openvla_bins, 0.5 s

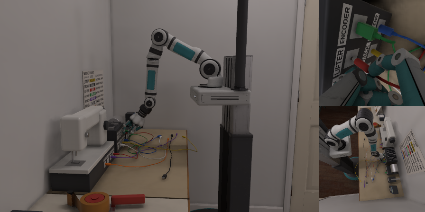R -203 178 1829, -57 80 20, 59 57 -58, 23, tips 0 25 113, 7 -4 132, -16 -19 81, -6 7 132, -27 -9 147. Base. Camera 561, 0 -99 -15

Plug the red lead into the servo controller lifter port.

119 126 129 127 128 129 12 128 128 128 128 128 128 128 128 128 128 128 128 128 128 128 128 128 128
